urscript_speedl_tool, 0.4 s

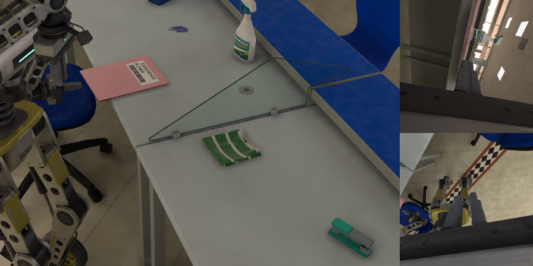R -300 795 1162, 0 100 1, -23 1 -97, 15. L -421 1328 1893, 89 11 44, 10 -99 6, 0. Camera 1346, 2 63 77, 100 -4 0

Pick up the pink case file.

speedl(in_tool([0.000, 0.000, 0.000, 0.00, 0.00, 0.00]), a=5) # right
rq_move(220) # right
speedl(in_tool([0.000, -0.027, 0.019, -0.25, 0.01, 0.02]), a=5) # left
rq_move(255) # left
